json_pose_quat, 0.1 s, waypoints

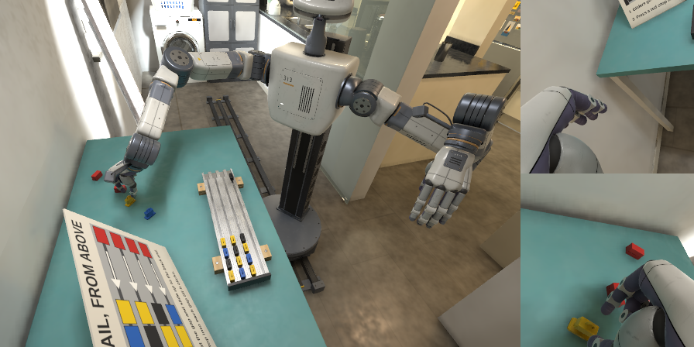R 690 -290 48, 0 0 -100, 16 -99 0, 14, tips 15 26 125, 15 67 125, 6 43 75, -10 40 66, -21 39 59. L 406 464 241, 0 0 -100, -100 0 0, 96, tips 15 12 123, 21 -106 124, 4 -106 125, -13 -107 122, -28 -104 102. Base. Camera 973 347 663, -66 -37 -66, -54 84 7
{"right": {"position": [0.690, -0.290, 0.048], "rotation": [0.002, 0.997, 0.078, -0.002], "gripper": 0.014, "thumb": [0.015, 0.026, 0.125], "index": [0.015, 0.067, 0.125], "middle": [0.006, 0.043, 0.075], "ring": [-0.010, 0.040, 0.066], "little": [-0.021, 0.039, 0.059]}, "left": {"position": [0.406, 0.464, 0.241], "rotation": [0.000, -0.707, 0.707, 0.000], "gripper": 0.096, "thumb": [0.015, 0.012, 0.123], "index": [0.021, -0.106, 0.124], "middle": [0.004, -0.106, 0.125], "ring": [-0.013, -0.107, 0.122], "little": [-0.028, -0.104, 0.102]}, "base": [0.000, 0.000, 0.000]}

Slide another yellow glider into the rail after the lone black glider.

{"right": {"position": [0.696, -0.288, 0.025], "rotation": [0.002, 0.998, 0.070, 0.000], "gripper": 0.005, "thumb": [0.015, 0.032, 0.125], "index": [0.015, 0.062, 0.125], "little": [-0.021, 0.039, 0.060]}, "left": {"position": [0.406, 0.463, 0.240]}}
